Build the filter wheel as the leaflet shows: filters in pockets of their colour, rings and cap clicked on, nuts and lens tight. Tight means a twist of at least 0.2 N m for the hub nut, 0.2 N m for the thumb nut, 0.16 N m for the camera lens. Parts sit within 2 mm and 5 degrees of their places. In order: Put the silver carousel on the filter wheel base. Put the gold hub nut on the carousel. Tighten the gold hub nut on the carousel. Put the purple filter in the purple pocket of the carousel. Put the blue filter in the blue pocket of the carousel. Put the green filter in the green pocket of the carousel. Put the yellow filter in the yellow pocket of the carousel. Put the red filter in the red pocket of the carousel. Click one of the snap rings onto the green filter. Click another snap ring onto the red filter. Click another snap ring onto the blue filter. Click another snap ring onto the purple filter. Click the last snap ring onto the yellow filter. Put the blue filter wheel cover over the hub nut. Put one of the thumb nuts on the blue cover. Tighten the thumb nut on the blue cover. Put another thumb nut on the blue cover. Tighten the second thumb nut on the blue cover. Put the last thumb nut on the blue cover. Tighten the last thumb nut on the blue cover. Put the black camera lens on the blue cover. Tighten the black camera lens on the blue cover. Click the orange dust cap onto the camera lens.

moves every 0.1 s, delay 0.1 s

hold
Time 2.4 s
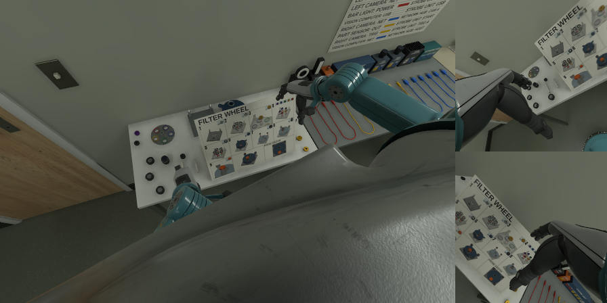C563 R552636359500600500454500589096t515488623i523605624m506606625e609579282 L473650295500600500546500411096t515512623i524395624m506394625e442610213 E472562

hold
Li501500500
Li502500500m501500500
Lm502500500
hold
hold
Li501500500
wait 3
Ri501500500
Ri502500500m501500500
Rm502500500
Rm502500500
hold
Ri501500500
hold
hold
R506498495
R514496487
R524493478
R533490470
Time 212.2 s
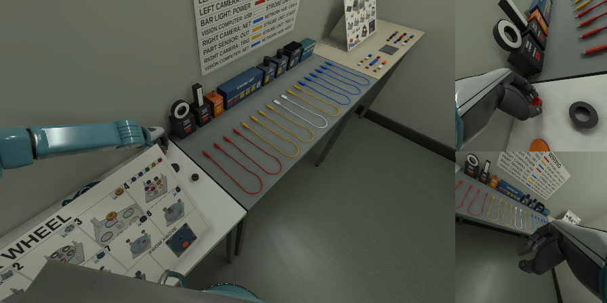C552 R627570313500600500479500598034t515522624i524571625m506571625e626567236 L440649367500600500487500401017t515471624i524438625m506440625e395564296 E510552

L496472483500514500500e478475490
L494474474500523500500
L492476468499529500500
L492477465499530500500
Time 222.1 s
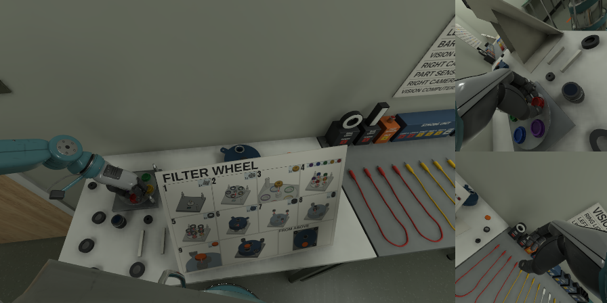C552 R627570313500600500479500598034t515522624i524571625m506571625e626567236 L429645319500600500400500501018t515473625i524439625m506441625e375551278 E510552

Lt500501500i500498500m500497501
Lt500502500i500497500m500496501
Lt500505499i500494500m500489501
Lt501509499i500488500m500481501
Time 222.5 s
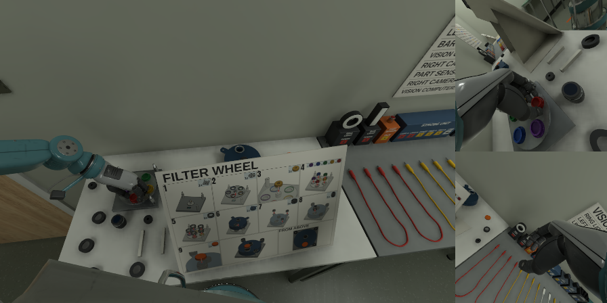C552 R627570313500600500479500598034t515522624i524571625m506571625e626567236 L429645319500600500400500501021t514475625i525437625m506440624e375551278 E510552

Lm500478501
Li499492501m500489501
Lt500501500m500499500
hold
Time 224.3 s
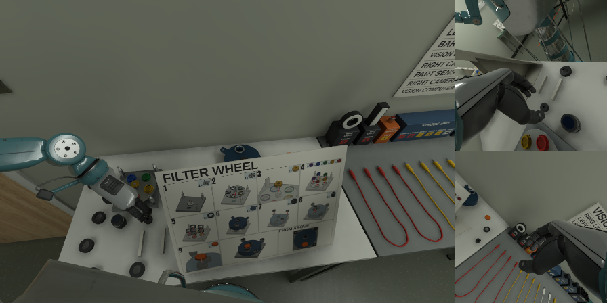C552 R627570313500600500479500598034t515522624i524571625m506571625e626567236 L438635299500600500410500543044t515483624i524424626m506423625e373548274 E510552

L509509441499511500500
L506509448499507500500
L503510459500505499500
L501510474
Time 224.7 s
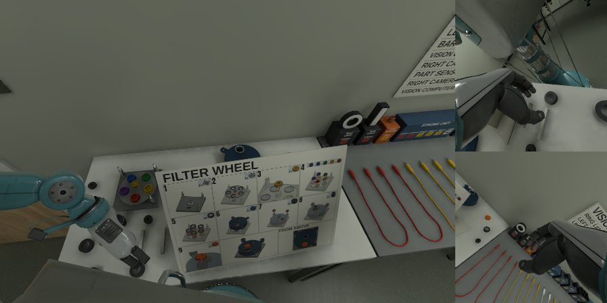C552 R627570313500600500479500598034t515522624i524571625m506571625e626567236 L441638276500600500417500556044t515483624i524424626m506423625e371549270 E510552

L500510488499501500500e502501505
L500506496e502501505
Le500499502
hold
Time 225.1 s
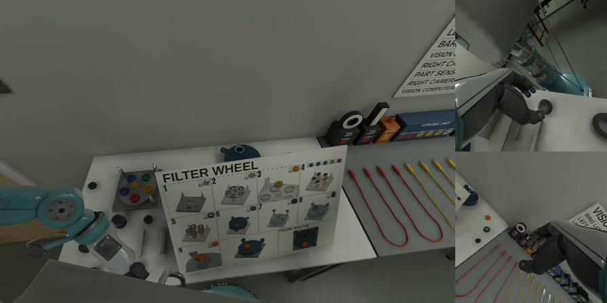C552 R627570313500600500479500598034t515522624i524571625m506571625e625567236 L441642271500600500418500558044t515483624i524424626m506423625e371549270 E510552

hold
L500505501
L500510501
L499514501
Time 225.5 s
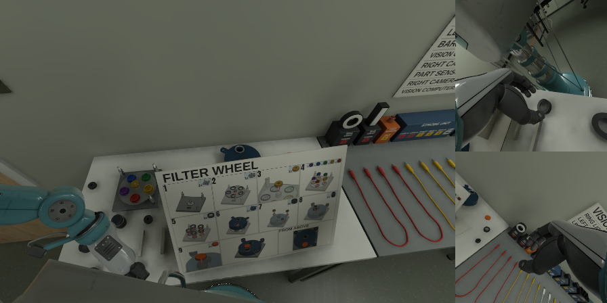C552 R627570313500600500479500598034t515522624i524571625m506571625e626567236 L441643271500600500418500558044t515483624i524424626m506423625e371549270 E510552

L500516500
L500515500
L500513500
L500509500
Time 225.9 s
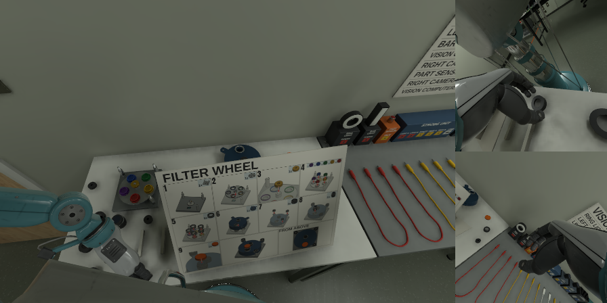C552 R627570313500600500479500598034t515522624i524571625m506571625e626567236 L441649271500600500418500558044t515483624i524424626m506423625e373552273 E510552

L500506500
hold
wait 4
L499500500
hold
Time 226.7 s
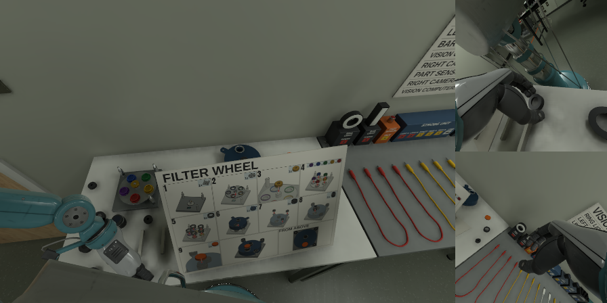C552 R627570313500600500479500598034t515522624i524571625m506571625e626567236 L441651271500600500418500558044t515483624i524424626m506423625e374554275 E510552

hold
hold
Lt500495500i500506500m500505500
hold
Li500506500m500505500
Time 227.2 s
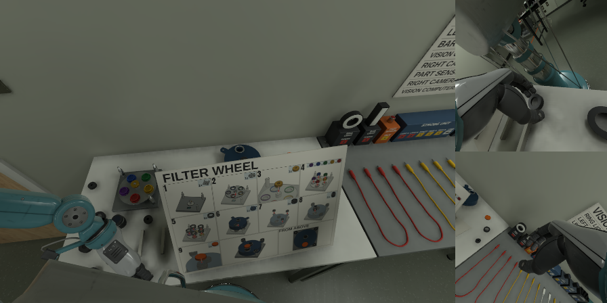C552 R627570313500600500479500598034t515522624i524571625m506571625e626567236 L441652271500600500418500558040t515481624i524426626m506426625e374554274 E510552

Lt500496500i500506500m500505500
Lt500497500i500506500m500505500
Lt500496500i500506500m500505500
Lt500501500i500501499m500505500
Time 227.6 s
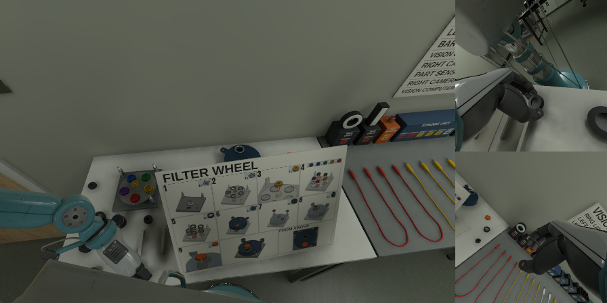C552 R627570313500600500479500598034t515522624i524571625m506571625e626567236 L441651271500600500418500558031t515478624i524432626m506431625e374554274 E510552

Lt500494499i500504499m500502499
Lt501483496i499509497m500506497
Lt503472491i498514496m500510495
L500497500t503470490i498515495m499512495
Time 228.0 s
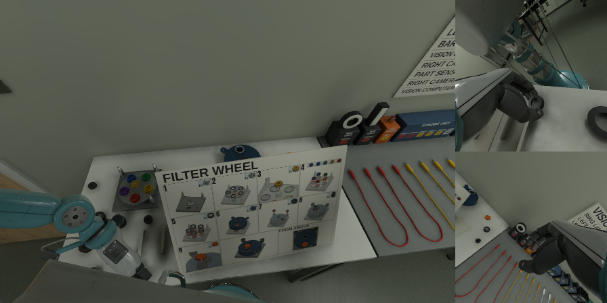C552 R627570313500600500479500598034t515522624i524571625m506571625e626567236 L441651271500600500418500558029t515477624i524434625m506433625e374554274 E510552

L500490501t503471491i498516496
L499480507i498516495
L498472516500501500500t502479494i498513496m500509497
L497470527500502500500
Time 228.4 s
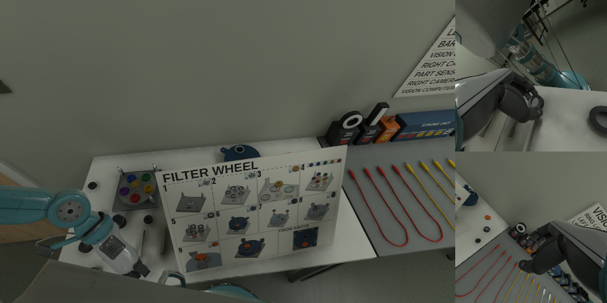C552 R627570313500600500479500598034t515522624i524571625m506571625e626567236 L440645273500600500418500558027t515476624i525434626m506434625e372552273 E510552

L497472540500502500500t503476493i497514496m500510497
L498476549t503473492i497516496m500511496
L501478553500499500500t504472491i497516495m500512495
L501482554500494500500
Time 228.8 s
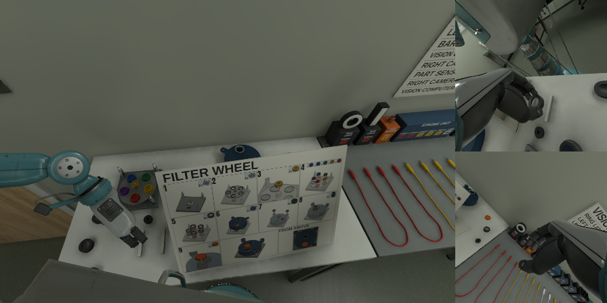C552 R627570313500600500479500598034t515522624i524571625m506571625e626567236 L440634291500600500419500559027t515476624i524433626m506433625e372548274 E510552

L498486554500489500500t503475492i498515495m499511496
L494490554500485500500t503478494i498514496m499509497e508497515
L492494553500482500500t502480495i499512497m499508498e508497514
L491502553501483500500
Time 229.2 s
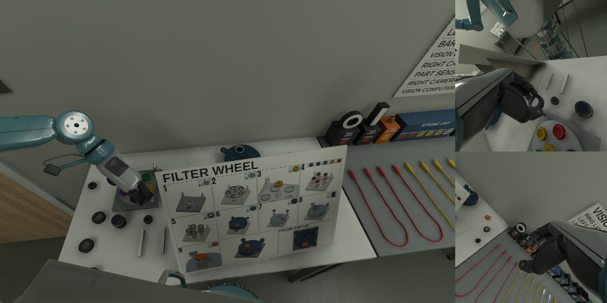C552 R627570313500600500479500598034t515522624i524571625m506571625e626567236 L438628314500600499410501544027t515476624i524433626m506434625e376547281 E510552

L492512551501487501500t502479494i498513496m500508497
L491520544501493501500t503476492i498515495m500510496
L489526532t503473491i497516494m500511495
L489525518500501500500t503472490m500512495
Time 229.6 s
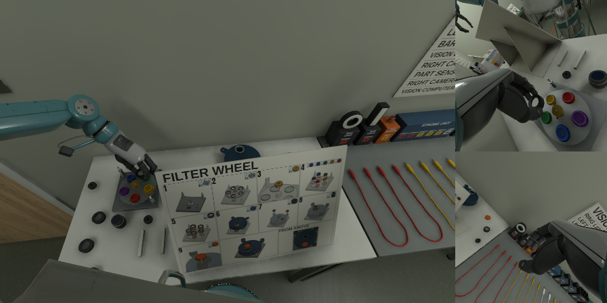C552 R627570313500600500479500598034t515522624i524571625m506571625e626567236 L435634334500600499404500529027t515476624i524434626m506434625e383551289 E510552

L493519507
L498512502t503475492i498515495m500510496
Lt502480495i499512497m500507498
L500501500
